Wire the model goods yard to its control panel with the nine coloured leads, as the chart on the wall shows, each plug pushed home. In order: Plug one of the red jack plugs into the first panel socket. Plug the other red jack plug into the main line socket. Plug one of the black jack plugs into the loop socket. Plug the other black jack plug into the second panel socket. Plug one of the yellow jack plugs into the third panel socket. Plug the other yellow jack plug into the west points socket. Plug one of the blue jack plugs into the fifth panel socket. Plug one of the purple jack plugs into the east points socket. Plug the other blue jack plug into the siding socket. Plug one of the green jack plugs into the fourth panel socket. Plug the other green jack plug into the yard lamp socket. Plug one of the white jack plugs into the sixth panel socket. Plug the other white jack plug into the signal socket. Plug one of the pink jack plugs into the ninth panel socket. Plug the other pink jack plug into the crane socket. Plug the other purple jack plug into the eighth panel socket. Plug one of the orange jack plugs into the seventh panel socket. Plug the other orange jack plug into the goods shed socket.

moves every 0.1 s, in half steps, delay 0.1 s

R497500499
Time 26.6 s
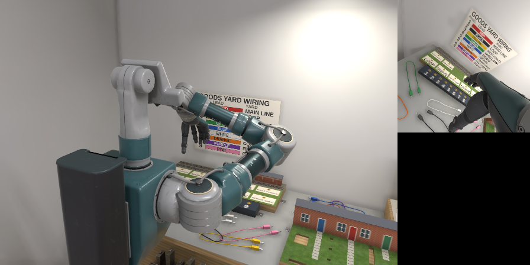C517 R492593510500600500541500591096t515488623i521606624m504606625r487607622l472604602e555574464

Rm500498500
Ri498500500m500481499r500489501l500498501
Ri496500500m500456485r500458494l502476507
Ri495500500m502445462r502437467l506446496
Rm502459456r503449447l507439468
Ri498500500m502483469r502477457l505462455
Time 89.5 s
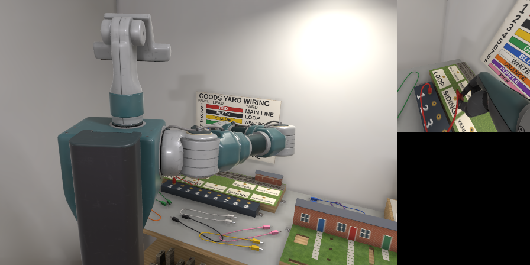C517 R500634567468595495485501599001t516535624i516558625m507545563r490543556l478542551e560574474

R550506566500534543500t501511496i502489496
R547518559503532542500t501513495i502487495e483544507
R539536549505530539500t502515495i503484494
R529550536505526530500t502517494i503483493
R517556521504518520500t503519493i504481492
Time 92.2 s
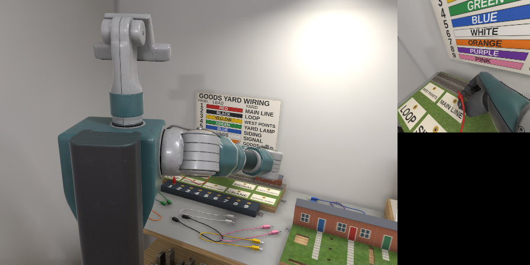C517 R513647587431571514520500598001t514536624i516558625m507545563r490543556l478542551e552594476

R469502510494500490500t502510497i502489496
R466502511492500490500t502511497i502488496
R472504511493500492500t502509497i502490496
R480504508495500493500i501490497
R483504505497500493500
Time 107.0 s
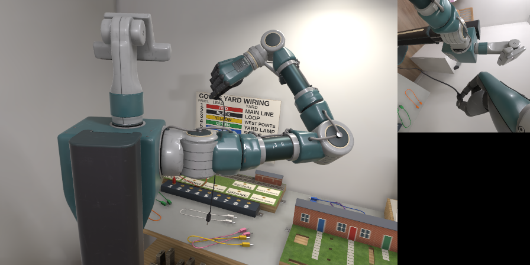C517 R510541481445571545437500422001t517534625i516556626m506545563r490543556l478542551e581562435

hold
hold
hold
hold
R497498497
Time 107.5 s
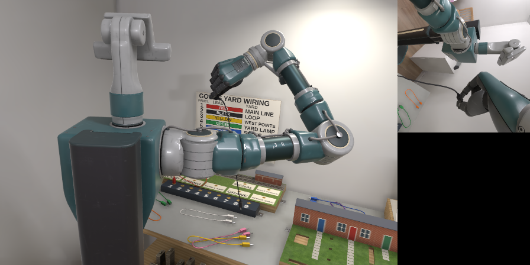C517 R510541481445571545437500422002t516534625i516556626m506545563r490543556l478542551e581562435

hold
hold
R497500497
Rt501512496
Rt501514495i502486495
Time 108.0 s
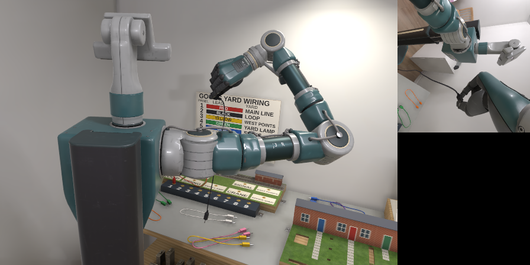C517 R510541481445571545437500422002t516534625i516556626m506545563r490543556l478542551e581562435

hold
hold
hold
hold
hold
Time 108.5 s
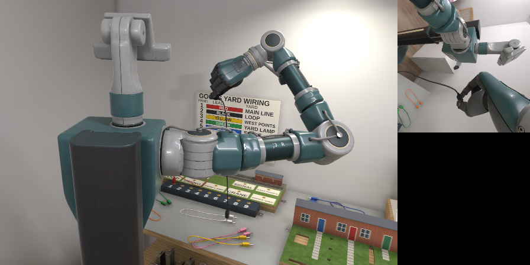C517 R510541481445571545437500422001t516535624i516556626m506545563r490543556l478542551e581562435

hold
hold
hold
hold
hold
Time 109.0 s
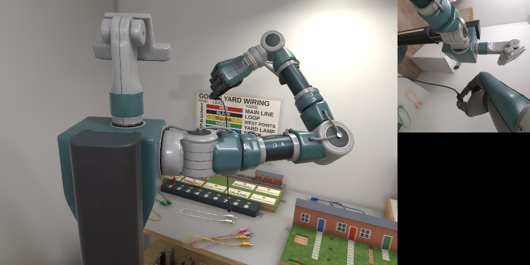C517 R510541481445571545437500422001t516535624i516556626m506545563r490543556l478542551e581562435

hold
R491498499497506497500
R486498503493512492500
R480498508486522486500t500513496
R475498512480532482500
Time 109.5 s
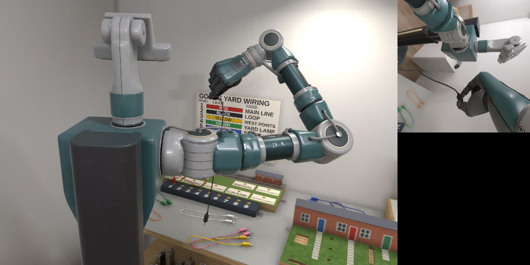C517 R509541482449573545434500425001t516535624i516556626m506545563r490543556l478542551e580561437

R473496513477538479500
R472496511474540478500
R471498514471540481500
R472502515470542484500
R474520517468542485500
